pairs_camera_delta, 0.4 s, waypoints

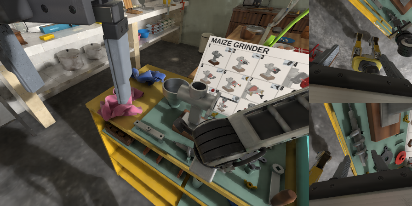R 147 156 408, 24 45 86, 53 -80 28, 56. L -95 -21 174, 0 74 67, 98 12 -13, 110. Base. Camera 470, 0 -74 -67

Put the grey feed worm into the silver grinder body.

R: position x=+13 y=+18 z=+40 rotation rx=-0.1 ry=-0.6 rz=-0.1 | base forward=+0 left=+0 turn_left=+0.0
